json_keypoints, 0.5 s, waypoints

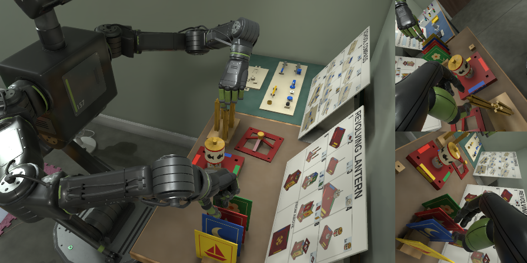R 615 -235 951, 31 0 -95, 0 100 0, 14, tips 14 32 124, 23 62 125, 6 61 125, -10 40 66, -21 39 59. L 508 142 952, 0 -1 -100, 0 100 -1, 13, tips 15 -27 124, 15 -66 124, 6 -44 73, -10 -40 65, -21 -39 59. Base. Camera 747 -643 1540, -30 70 -65, 92 38 -2
{"right": {"points": [577.4, -235.1, 1065.6, 614.6, -252.1, 951.4, 614.6, -217.7, 951.5], "thumb": [14.5, 32.0, 124.4], "index": [23.5, 61.7, 125.1], "middle": [6.2, 61.1, 124.8], "ring": [-9.6, 40.1, 65.8], "little": [-21.3, 38.9, 59.3]}, "left": {"points": [507.5, 142.7, 1072.2, 507.6, 158.4, 952.1, 507.7, 125.5, 952.3], "thumb": [15.3, -26.6, 123.7], "index": [15.4, -65.5, 124.4], "middle": [6.4, -43.5, 73.3], "ring": [-9.6, -40.5, 64.9], "little": [-21.1, -39.2, 58.7]}, "base": [0.0, 0.0, 0.000]}

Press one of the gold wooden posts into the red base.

{"right": {"points": [577.4, -235.0, 1065.5, 614.6, -252.1, 951.4, 614.6, -217.6, 951.5], "thumb": [14.5, 31.8, 124.5], "index": [23.5, 61.9, 125.1], "middle": [6.2, 61.3, 124.9], "ring": [-9.7, 40.0, 65.9], "little": [-21.1, 39.0, 59.5]}, "left": {"points": [508.4, 143.3, 1045.5, 508.4, 157.9, 925.6, 508.4, 129.2, 925.5], "thumb": [15.4, -27.5, 124.0], "index": [15.6, -65.4, 124.8], "middle": [6.5, -43.3, 73.9], "ring": [-9.6, -40.4, 65.6], "little": [-21.4, -39.2, 59.4]}, "base": [0.1, 0.1, 0.000]}
